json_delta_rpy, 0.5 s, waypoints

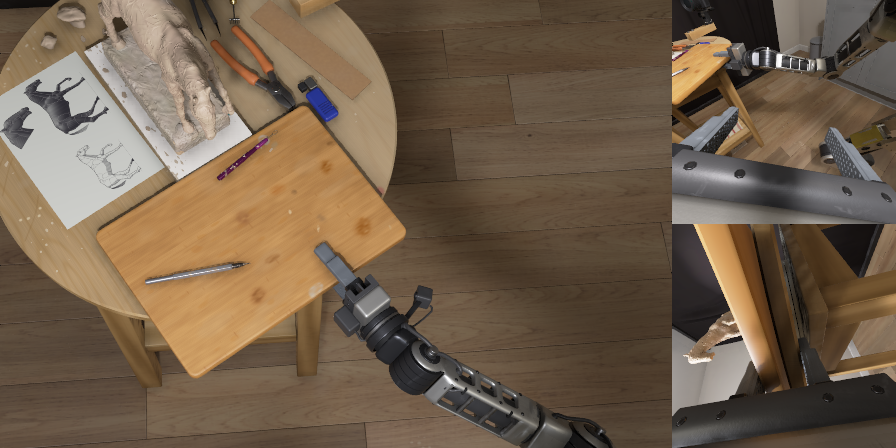R 625 -318 848, 98 -19 0, 0 0 -100, 37. L 327 80 939, 10 -90 -43, -95 4 -32, 110. Camera 299 119 2293, 22 -31 -92, -76 -64 4

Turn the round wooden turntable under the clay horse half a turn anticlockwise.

{"right": {"position": {"x": 2.1, "y": -74.4, "z": 0.0}, "rotation": {"roll": 0.0, "pitch": 0.0, "yaw": 13.4}, "grip": 0.31}, "left": {"position": {"x": 0.4, "y": -0.2, "z": -0.2}, "rotation": {"roll": 0.1, "pitch": 0.0, "yaw": 0.0}}}
